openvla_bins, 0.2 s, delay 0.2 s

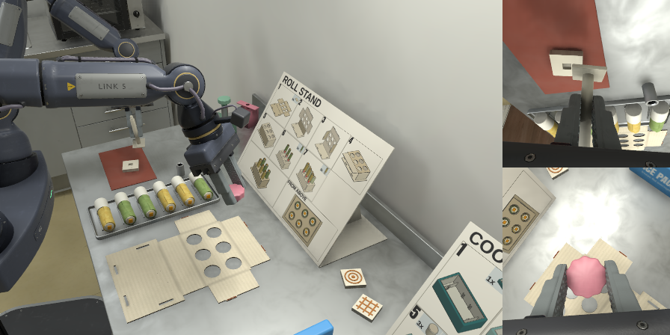R -32 45 830, 38 83 41, -37 54 -76, 36. L -323 -97 1235, 11 99 5, 99 -12 11, 11. Base. Camera 1610, -1 -82 -58

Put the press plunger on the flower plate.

128 128 128 128 128 128 74 122 140 127 108 128 125 1 128 128 128
